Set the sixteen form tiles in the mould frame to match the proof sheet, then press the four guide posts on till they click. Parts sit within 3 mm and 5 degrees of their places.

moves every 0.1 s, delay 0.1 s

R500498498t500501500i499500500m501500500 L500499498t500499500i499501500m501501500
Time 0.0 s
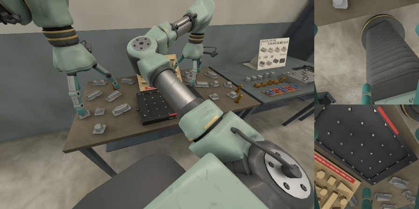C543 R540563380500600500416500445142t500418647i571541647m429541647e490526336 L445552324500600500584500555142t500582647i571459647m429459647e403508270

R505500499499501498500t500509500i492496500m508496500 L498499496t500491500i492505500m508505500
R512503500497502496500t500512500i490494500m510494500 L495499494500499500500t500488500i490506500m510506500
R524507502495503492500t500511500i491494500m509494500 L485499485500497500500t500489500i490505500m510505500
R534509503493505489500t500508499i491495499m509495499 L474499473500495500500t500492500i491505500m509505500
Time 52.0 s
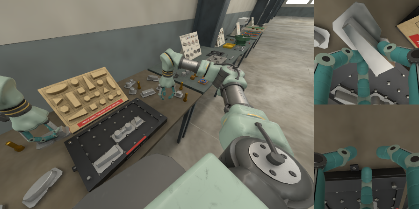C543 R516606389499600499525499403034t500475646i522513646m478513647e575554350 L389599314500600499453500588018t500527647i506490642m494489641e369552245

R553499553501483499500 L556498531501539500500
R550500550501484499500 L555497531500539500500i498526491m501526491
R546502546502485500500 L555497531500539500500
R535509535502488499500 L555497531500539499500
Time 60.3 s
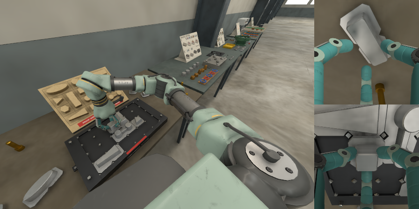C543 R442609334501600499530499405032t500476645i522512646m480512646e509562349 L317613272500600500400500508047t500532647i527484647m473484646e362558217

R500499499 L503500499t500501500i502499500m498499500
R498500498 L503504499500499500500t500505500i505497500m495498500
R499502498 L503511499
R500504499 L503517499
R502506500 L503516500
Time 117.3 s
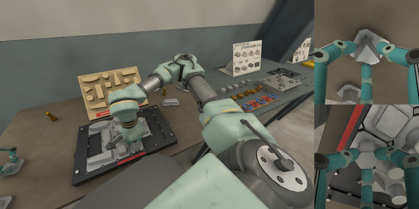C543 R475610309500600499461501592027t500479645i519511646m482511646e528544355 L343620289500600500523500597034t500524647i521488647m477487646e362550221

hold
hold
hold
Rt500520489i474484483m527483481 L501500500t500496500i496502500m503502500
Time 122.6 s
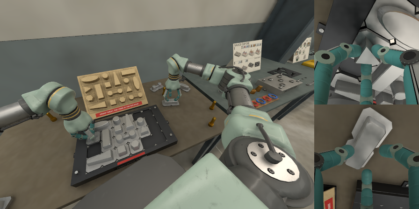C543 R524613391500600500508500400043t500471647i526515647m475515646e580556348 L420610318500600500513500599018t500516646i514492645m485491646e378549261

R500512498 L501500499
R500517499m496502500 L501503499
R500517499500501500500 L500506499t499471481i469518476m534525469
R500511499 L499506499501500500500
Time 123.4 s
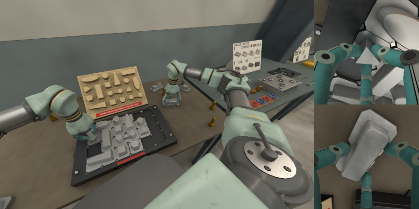C543 R524621391500600500507500400058t500463647i532519647m468518646e580559348 L420613318500600501512499599018t500517646i514492645m485491646e378551261

L500500499
Lt499471482i470518477
hold
Rt500504500i496497499m503498500 L500500498t499477487i477514484m527519479
R500499499500499500500t500512500i489493499m510495500 Lt500492497i491505496m510508495
R500500499t500512500i489493500m510495500 L500499498t500501500i501500500m499500500
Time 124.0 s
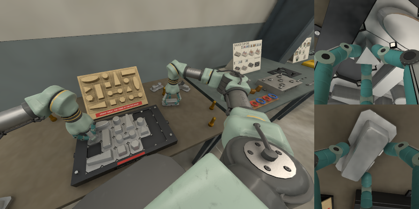C543 R524621391500600500507500400057t500463647i531519647m468518646e580559348 L420613318500600501512499599018t500517646i514492645m485491646e378551261

Rt500512500i490494500m510494500 L500496498t500502500i502499500m498499500
R500500499t500499499i490492500m499499500 L500492498t500503500i502498500m498499500
Rt500514494i487489493m512491494 L498484497t500503499i503498499m497498499
Rt500526488i475481483m526482484 L495478494500499500500t500505500i505497501m496498500
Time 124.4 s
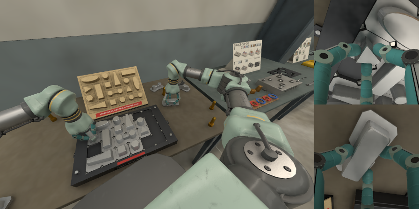C543 R524621391500600500508500400042t500469648i522516648m476516647e580559348 L420612318500600501512498599024t500520647i516490646m482490647e378551260

Rt500535482i467477472m536478474 L487480486500498500500i505498501
Rt500534483i472478476m529479478 L477487476500497500500
R500497499i481479482m519480484 L465494464499496500500
R499492498i484479484m515480486 L457497455499495500500
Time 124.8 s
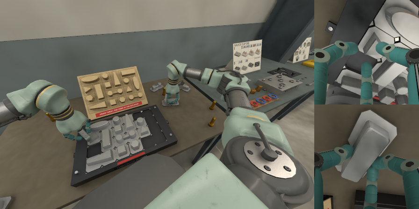C543 R524621391500600500508500400025t500470647i505515640m494515640e580559348 L416606314500600501510498600033t500524647i521488646m479488647e375547256

R498482497 L452498449499495500500
R495470495500499500500 L450499447500494500500
R486458488501497500500 L450499447500494500500
R475452479501495500500 L450499447500494500500
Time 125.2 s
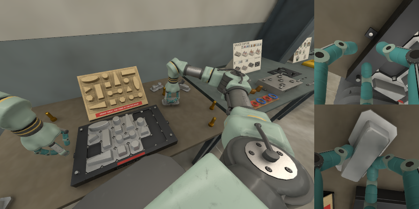C544 R524617390500600499508499400025t500470647i505514640m494514640e580557347 L400605297500600501503499600033t500525647i521488647m479488647e365546235

R460455469500492500500 L450499448499494500500
R451464462500490500500 L450499448499494500500
R445478458500489500500 L450499448499494500500
R443488457500489500500 L451500449500495501500
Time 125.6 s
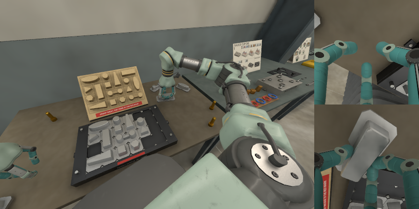C543 R511602382500600500517500401025t500470647i505514640m494514640e574551351 L382605279501600501496499600033t500525647i521488647m479488647e360546211

R443496456500489500500 L454501452500495501500
R444501456500489500500 L460505457499495501500
R451509460499490500500 L471511468499496500500
R459515467499491501500 L482515480
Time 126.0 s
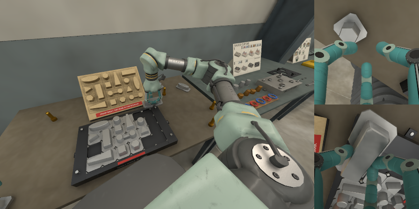C543 R491600366501600501530500405025t500470647i505514640m494514640e560550355 L365606262500600501489499599033t500525647i521488647m479488647e362547191

R472520478499494501500 L492513491
R484520487 L498508497
R495515494500499500500
R500508497
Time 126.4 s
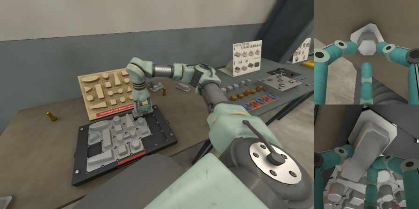C543 R479607357500600499538499408025t500470647i505514640m494514640e549555356 L360611257501600500487500599033t500525647i521488647m479488647e363549186

hold
hold
hold
R501498500
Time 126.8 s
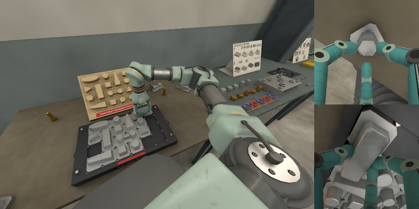C543 R478609357501600500539499408025t500470647i505514640m494514640e548557356 L360612257500600500487500599033t500525647i521488647m479488647e362549186

hold
R502498500
R503499501 L502498500
hold
hold
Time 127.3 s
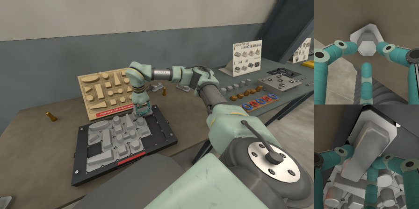C543 R478610357501600500539499408025t500470647i505514640m494514640e548557356 L360612257500600500487500599033t500525647i521488647m479488647e362549186

hold
R501497499 L502501500t500502500i502498500m498499500
R502497499 L503505500t500504500i504497500m496498500
R502500500 L504512500t500504500i504498500
